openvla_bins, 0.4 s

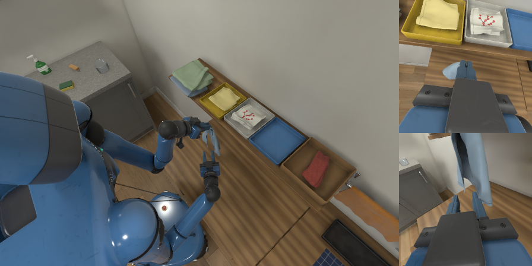R 47 111 1029, -4 -71 71, 99 -10 -4, 32. L 35 -31 922, 71 -8 70, 57 66 -49, 4. Base. Camera 1138, -9 -54 -84

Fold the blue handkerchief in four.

124 118 133 132 126 126 86 128 128 128 128 128 128 2 128 128 128
